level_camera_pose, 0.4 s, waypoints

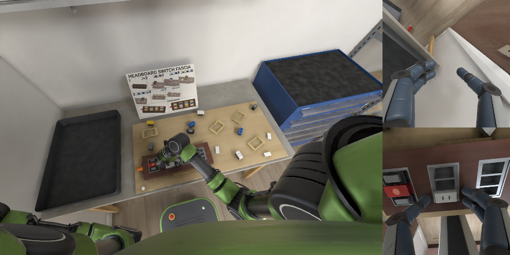R -115 811 257, 2 100 -1, 97 -2 24, 62, tips 0 -40 146, 12 38 147, -12 39 147. L -582 631 -81, -24 97 -4, -44 -14 -89, 40, tips 0 29 146, 12 -28 147, -12 -28 147. Base. Head -14 59. Camera 879, 0 86 52, 100 0 0
R471703314502600499597498524062t500500500i500500500m500500500 L355658230476597496456486411040t500500500i500500500m500500500 B500500500 E500500

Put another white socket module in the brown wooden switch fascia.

R474695321502600499597498523062m500501500 L355658230476597496456485411040t500501500 E501500
